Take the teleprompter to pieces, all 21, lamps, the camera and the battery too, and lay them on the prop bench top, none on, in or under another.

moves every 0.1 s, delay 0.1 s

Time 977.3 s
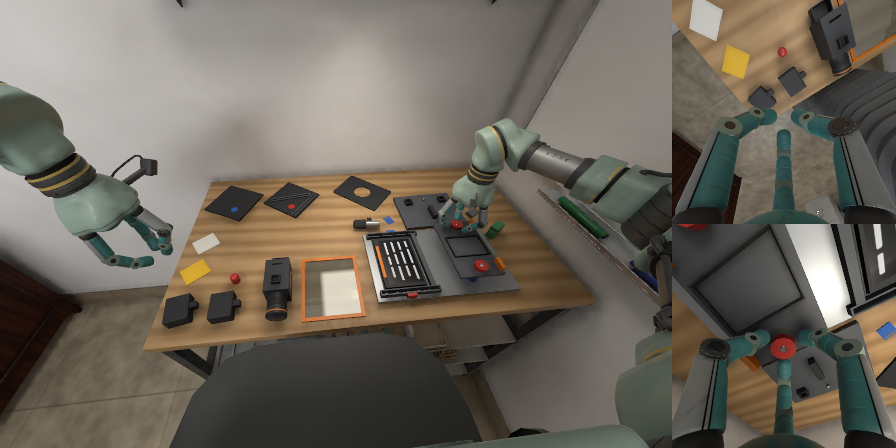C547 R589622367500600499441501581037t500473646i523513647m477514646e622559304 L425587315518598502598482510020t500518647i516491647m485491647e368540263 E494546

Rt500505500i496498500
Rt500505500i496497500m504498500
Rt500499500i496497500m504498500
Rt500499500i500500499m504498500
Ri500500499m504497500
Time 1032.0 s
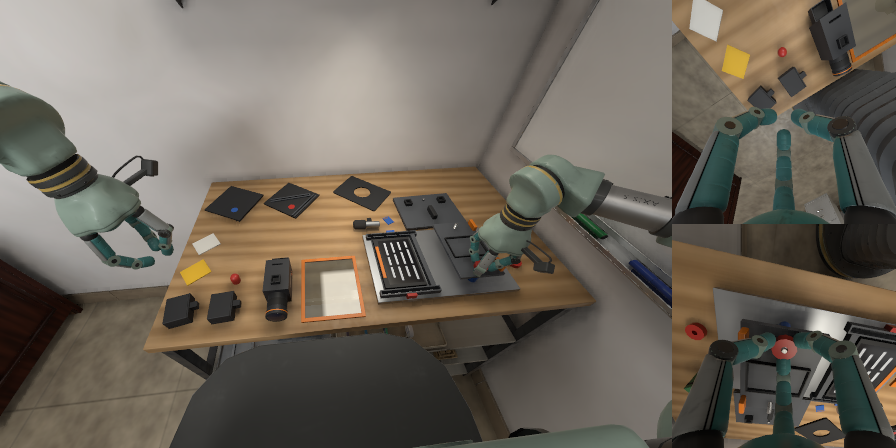C547 R592623332500600500401501513024t500480646i517511646m482509647e640556280 L425588315518598502598482510020t500518647i516491647m485491647e368540263 E494546

R500498499500425500500t500508497i491492496m513495494e498492503
R499498499500425500500t500509496i490492494m514494493 Le501500502
R499498499500425500500i489492494e498491503
R500499499501424500500m514494493 Le501503502
R500498499501424500500e499491503
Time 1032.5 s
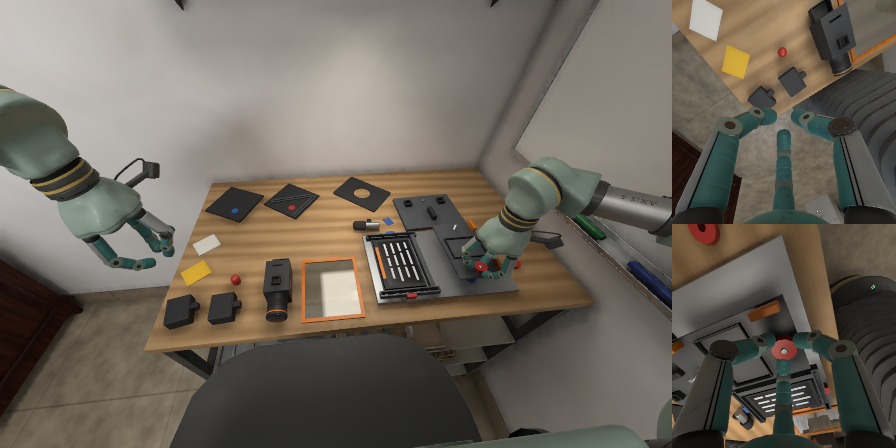C546 R587624332500600500436500423024t500481646i517510646m483509647e634555281 L420589315518598502598482510020t500518647i516491647m485491647e363541262 E494546

R500499499501424500500t500510496 Le501504502
R500498499500425500500e498491503
R500499499500425500500
R500498499500425500500
R500499499500424500500
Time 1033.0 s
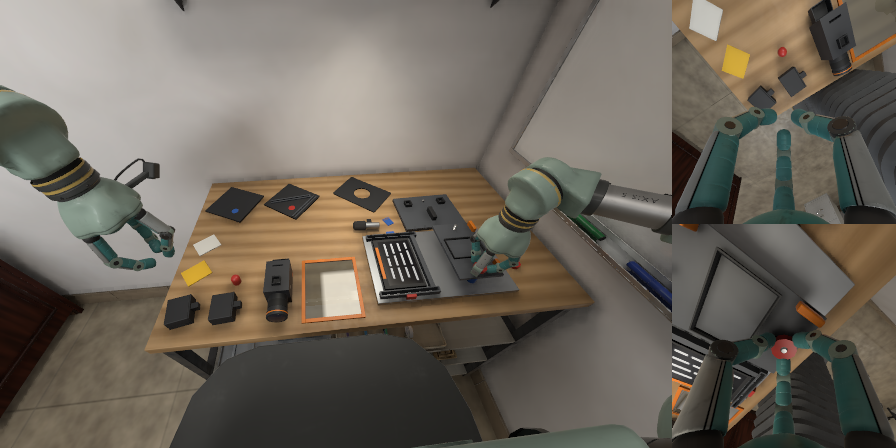C546 R587624332500600501531501405024t500480646i517510646m483509646e634553281 L420589315518598502598482510020t500518647i516491647m485491647e363541262 E494546

R500499499500424500500
R501498499501424500500
R501498499501425500500
R501499499501425500500e498492502
R501499499500425500500
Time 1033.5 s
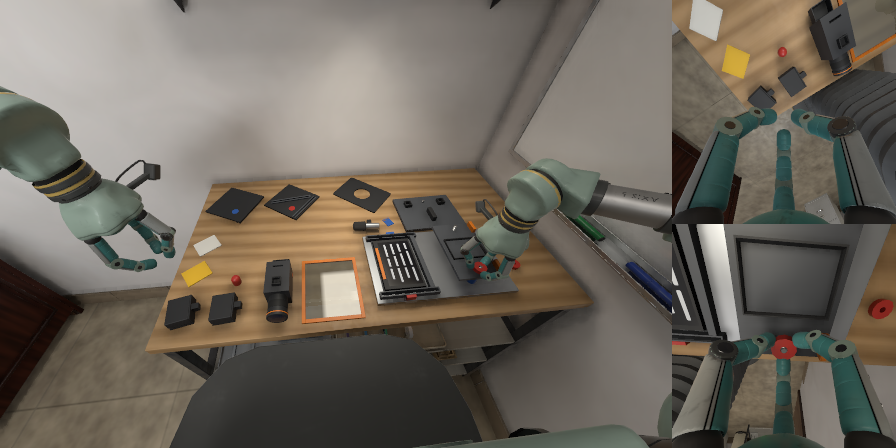C546 R587625332499600500597501475024t500480647i518510646m483509646e634552281 L420590315518598502598482510020t500518647i516491647m485491647e363541262 E494546

R501499499500424499500
R501499499500424499500
R501499499500424500500
R501499499500425500500
R501499499500429500500
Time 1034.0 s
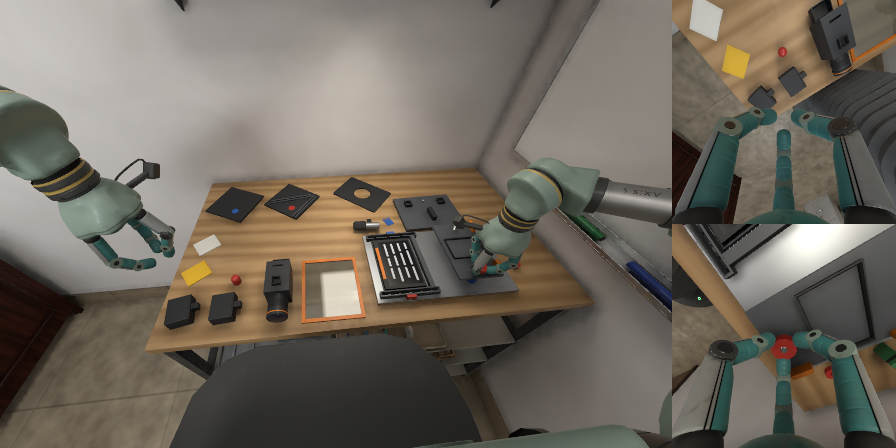C546 R587624333499600500572501569024t500480647i518509646m483509646e634549282 L420589315518598502598482510020t500518647i516491647m485491647e363541262 E494546

R500499499500447500500
hold
hold
Rt500507497i493496497m510496496
hold
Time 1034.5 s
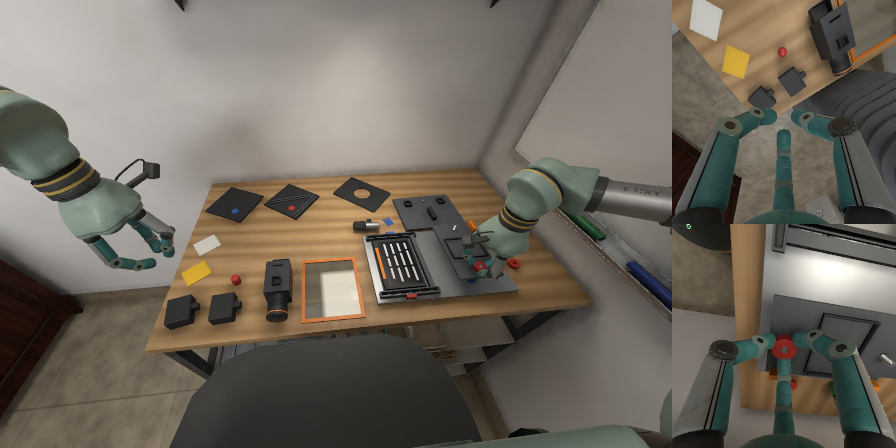C546 R587624333500600499525501597024t500480646i518510646m483509646e634548282 L420589315518598502598482510020t500518647i516491647m485491647e363541262 E494546

hold
Rt500505498i494497498m507497497
R500498500t500502499i498499499m503499499
Rt500499500i501500500m499500500
R500498500501503500500t500498500i502501500m498501500
R500498499501522500500t500497500i503501500m497502500
R500498499500544500500t500496500i503502500m497502500
R500499499500562500500t500495500i503502500m496503500
R500499499500570500500t500497500
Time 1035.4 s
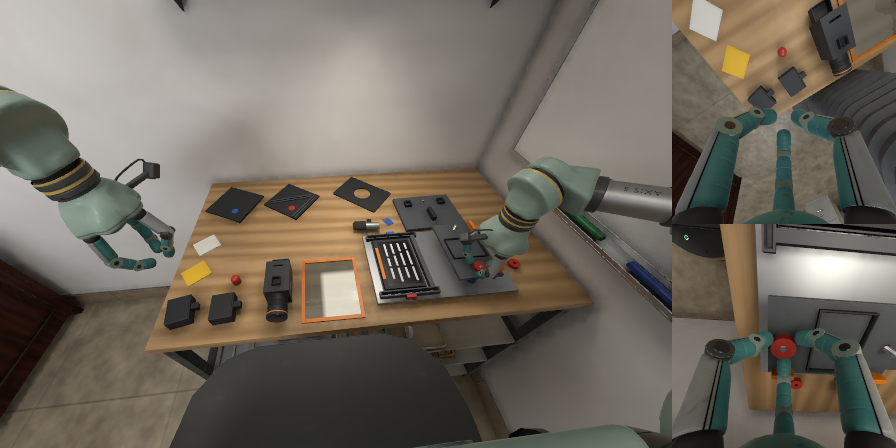C546 R587624333500600500541500591032t500476647i522511646m480511647e634548282 L420589315518598502598482510020t500518647i516491647m485491647e363541262 E494546

R500499499500574500500i501501500
R500499499500575500500
R500499499500575500500i500501500e500504501
R500499499500575500500
R500498499500575500500
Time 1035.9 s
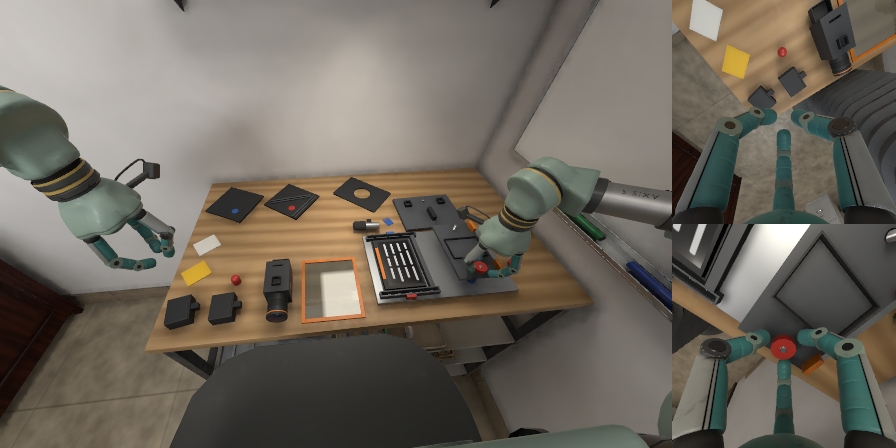C546 R587624333499600500598501518038t500473647i523513647m477514647e634551282 L420589315518598502598482510020t500518647i516491647m485491647e363541262 E494546

R500499498500576500500
R500499498500576500500
R500499499500575500500
R500498499500575500500
R500498499500575500500e499503501
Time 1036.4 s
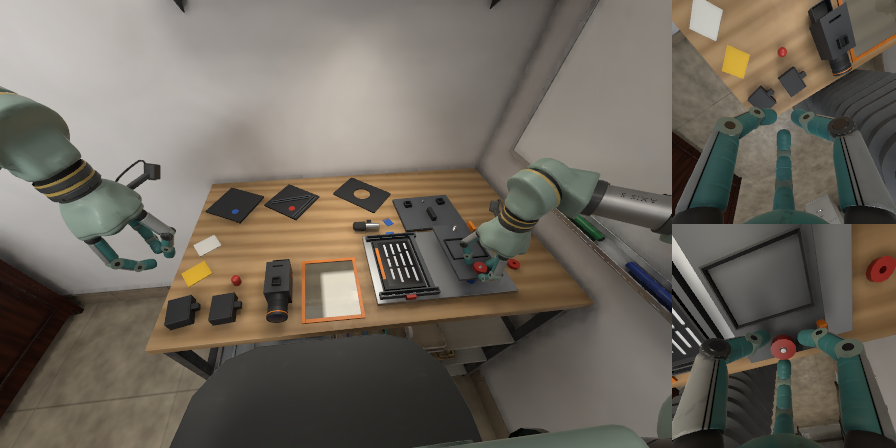C546 R587624332500600500568501427038t500473647i523514647m477514647e634553281 L420589315518598502598482510020t500518647i516491647m485491647e363541262 E494546

R500499499500575500500
R500499499500575500500
R499499500500576500500
R499499499500576500500
R499499499500576500500
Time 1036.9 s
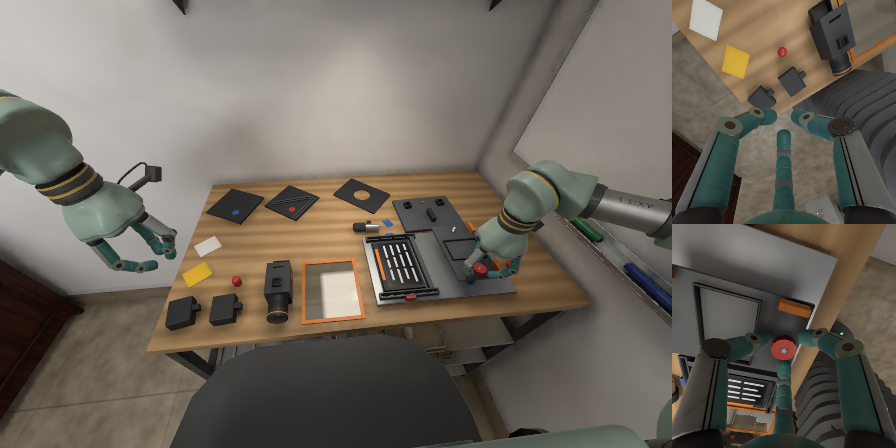C546 R587625332500600501475500403038t500473647i523514647m477514647e634556281 L420591315518598502598482510020t500518647i516491647m485491647e362542262 E494546

R499499499500575500500
R500499499500575500500e499504502
R500499499500575500500
R500499499500575500500
R500498499500576500500
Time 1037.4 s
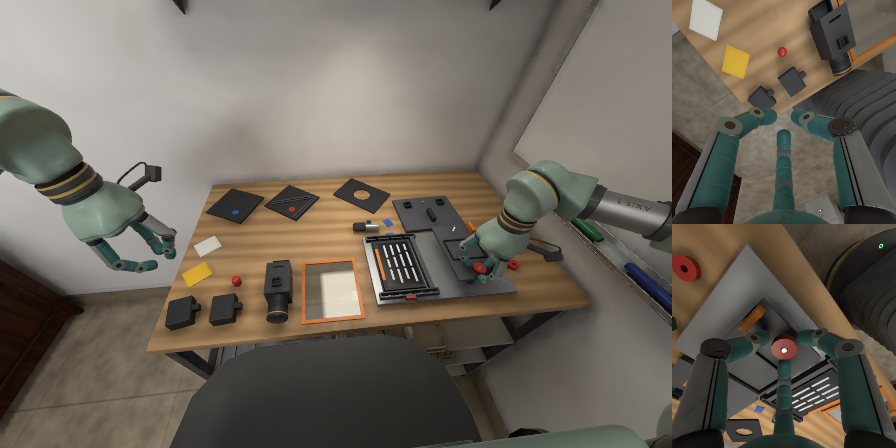C546 R586625332500600500405500470038t500473647i523514647m477514647e634558281 L420590315518598502598482510020t500518647i516491647m485491647e362542262 E494546

R500498498500576500500
R500498498500572500500
R500499498500553500500
R500499499
R500499499500513500500
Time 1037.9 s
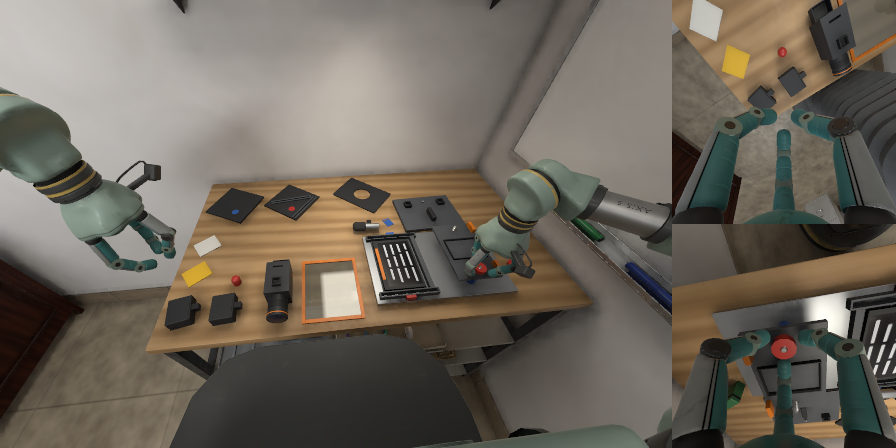C546 R586625333500600500421500561038t500473647i523514647m477514647e635560280 L420590315518598502598482510020t500518647i516491647m485491647e363541262 E494546

hold
hold
hold
Rt500505500i496498500m504497500
hold
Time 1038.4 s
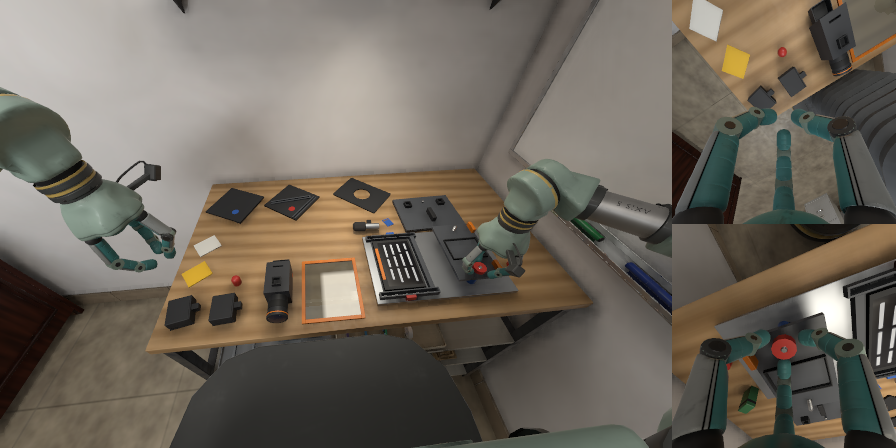C546 R586625333500600500428501569037t500473647i523513647m477514647e635561280 L420590315518598502598482510020t500518647i516491647m485491647e363541262 E494546

Rt500505500i496497500m505497500
Rt500505500i496497500m505497500
Rt500505500i496497500m505497500
Rt500500499i495498500m501500500
Rt500504498i496498498m505497497
Rt500508497i492496496m509495495
